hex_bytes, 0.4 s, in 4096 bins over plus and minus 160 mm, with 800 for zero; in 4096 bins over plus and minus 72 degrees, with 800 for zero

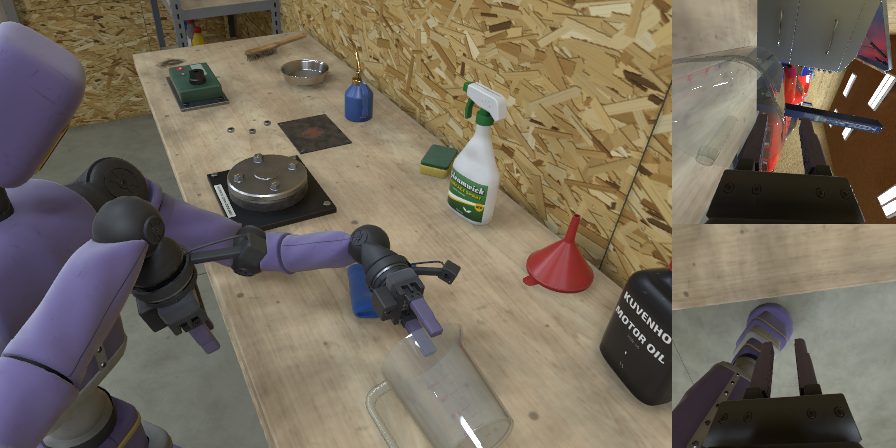R -157 485 429, 25 96 12, 40 1 -92, 22. L 119 543 472, 40 13 -91, 6 -99 -12, 34. Camera 659, 0 60 80, 100 1 0

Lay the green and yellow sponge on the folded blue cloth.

800800800800800800AB58008008007FF800805FFF
